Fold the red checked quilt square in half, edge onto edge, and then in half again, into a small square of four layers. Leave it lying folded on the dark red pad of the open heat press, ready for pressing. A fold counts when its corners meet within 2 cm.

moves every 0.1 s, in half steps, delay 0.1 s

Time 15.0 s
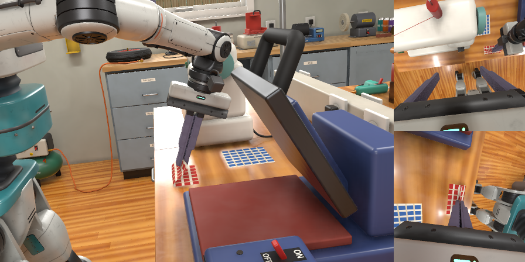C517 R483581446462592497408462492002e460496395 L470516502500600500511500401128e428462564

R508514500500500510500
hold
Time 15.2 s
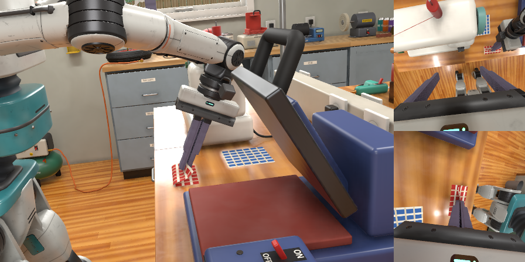C517 R484582446457590497410457492002e461499398 L470517502500600500511500401128e428462564

hold
hold
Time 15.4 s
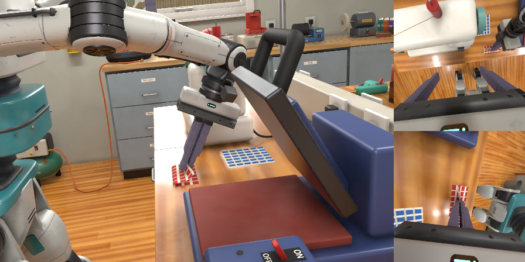C517 R484582446457590497410457492014e461499398 L470516502500600500511500401128e428462564

hold
R502498500500500498503
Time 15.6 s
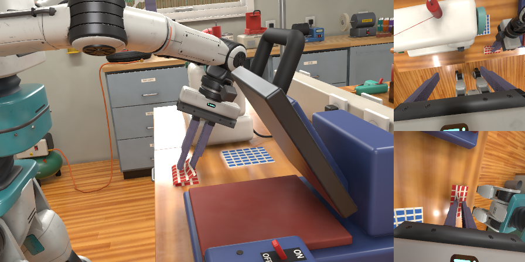C517 R484582446458590497410457492014e461499398 L470516502500600500511500401128e428462564

R508490500500498492500
R514482500501494484503
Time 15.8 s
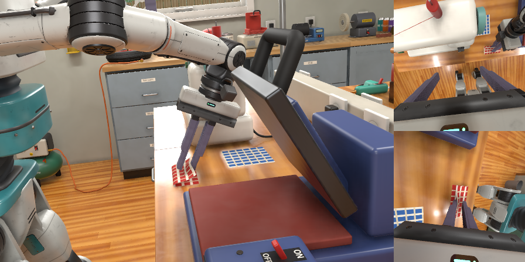C517 R485581446462592496408461491020e461498397 L470517502500600500511500401128e428462564

R514478500501490480500
R508480500503486480509
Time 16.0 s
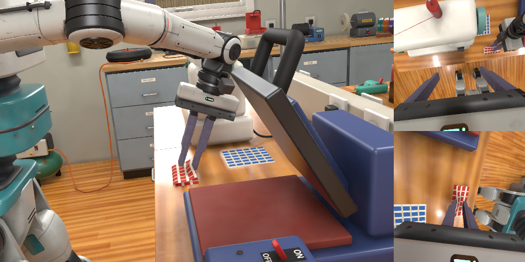C517 R486579446467594495406467488020e460495395 L470516502500600500511500401128e428462564

R496486496505468482500e491468476
R484492489505448484512e491474476
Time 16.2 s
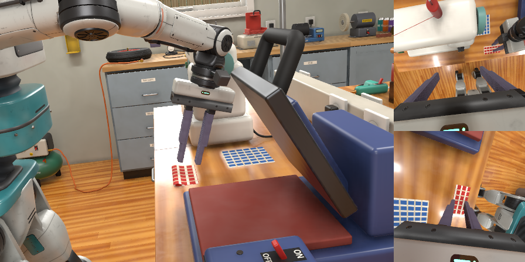C517 R486577446475597494406474476029e459491393 L470517502500600500511500401128e428462564

R479496481506430486500e489480470
R477498477508416488512e485482461
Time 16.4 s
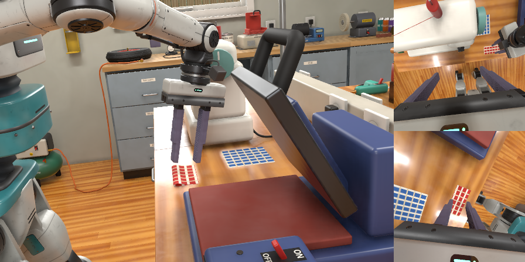C517 R484577444483598490415480452041e458489389 L470517502500600500511500401128e428463564

R477498473508408490500
R481498471510404492511
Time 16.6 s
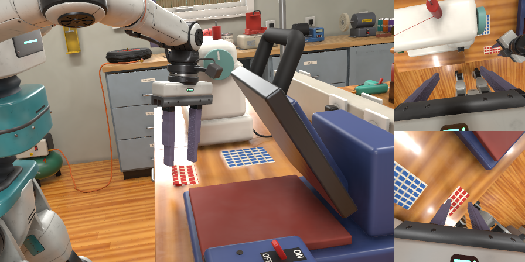C517 R481577441491599489436486424053e456487384 L470516502500600500511500401128e428463564

R489498474512408494500
R495500476510416496506
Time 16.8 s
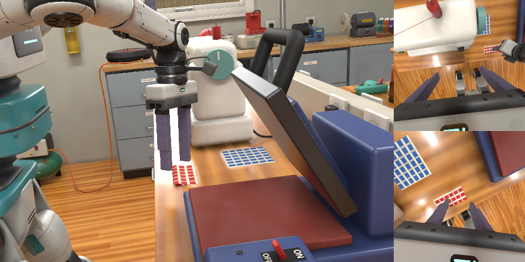C517 R480576438497600492467491406064e453487377 L470516502500600500511500401128e428463564

R499502482508428498500
R500502488506444500500e487502476
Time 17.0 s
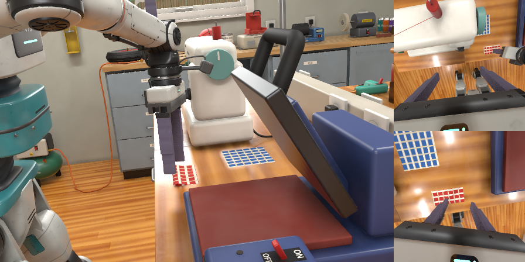C517 R480577435500600495495495400070e451489373 L470516502500600500511500401128e428463564

R500500494504470502500e492496488
R500500498502490502500
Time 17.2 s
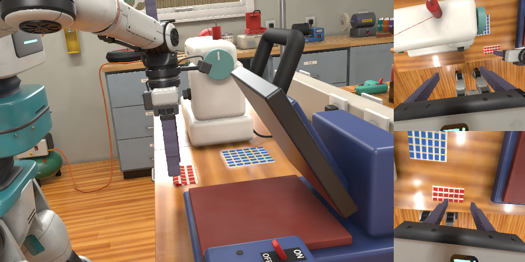C517 R480576435500600497508497400070e450488371 L470516502500600500511500401128e428463564

hold
hold
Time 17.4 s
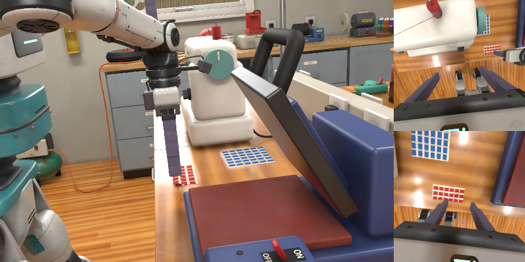C517 R480577435500600497509497400070e450488371 L470516502500600500511500401128e428463564

R502522502
R504542502
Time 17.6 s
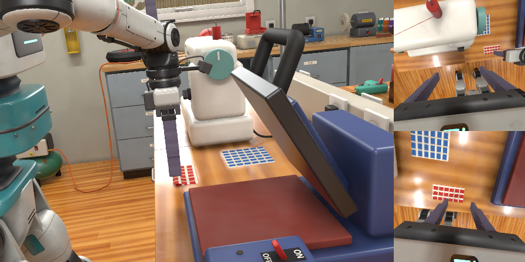C517 R480578435500600497509497400070e450489371 L470516502500600500511500401128e428463564

R506540502
R506528500
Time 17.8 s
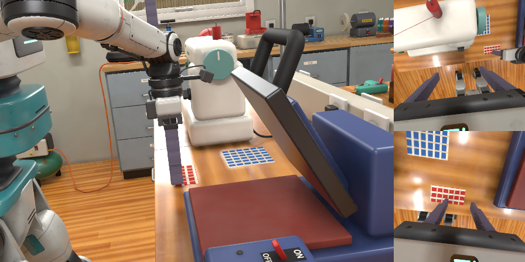C517 R481583435500600497509497400070e451491372 L470517502500600500511500401128e428463564

R504516500
R502506500500502498500
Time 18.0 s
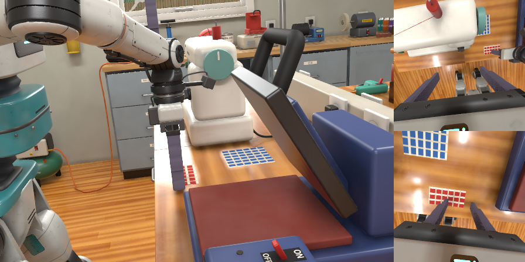C517 R481585435500600497509497400070e452492373 L470516502500600500511500401128e428463564

R492504502498518500500
R484504503498538500500
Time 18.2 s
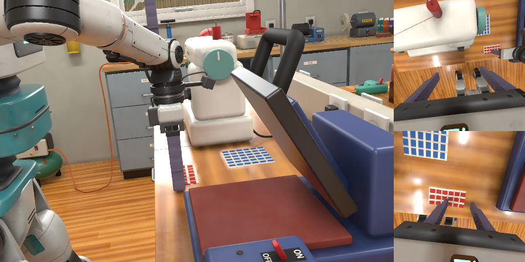C517 R480585435500600497503497400069e452492373 L470516502500600500511500401128e428463564

R474504507500556500500
R468504511500568500500
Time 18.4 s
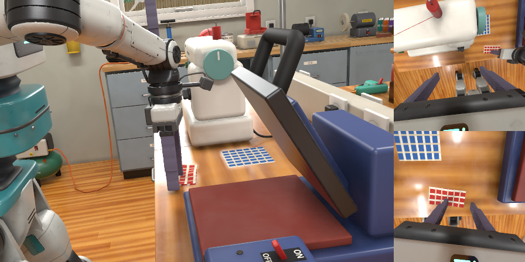C517 R478585436500600497483497402070e451492372 L470517502500600500511500401128e428463564

R463504515498578502500e504490508
R463504521498584502500
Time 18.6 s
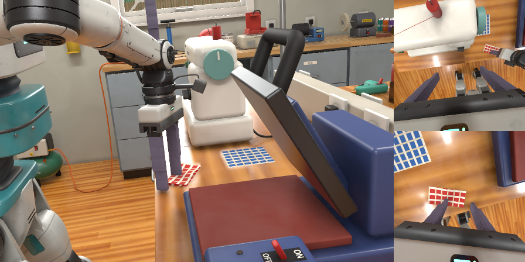C517 R473585438499600498448497415070e452491373 L470516502500600500511500401128e428463564

R463504525498584502500
R465504527500584502500
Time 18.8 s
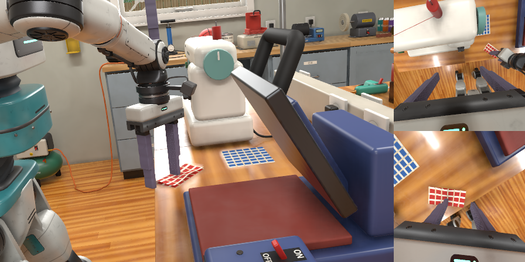C517 R471585441498600498429497429070e452491375 L470516502500600500511500401128e428463564

R471504527500580502500
R475504527500572502500
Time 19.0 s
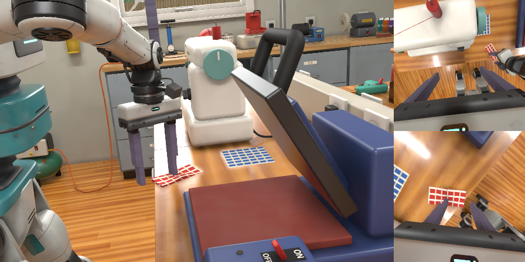C517 R468585444498600499411498454070e453491376 L470516502500600500511500401128e428463564

R479504523500562502500e507496516
R485502518500548500500
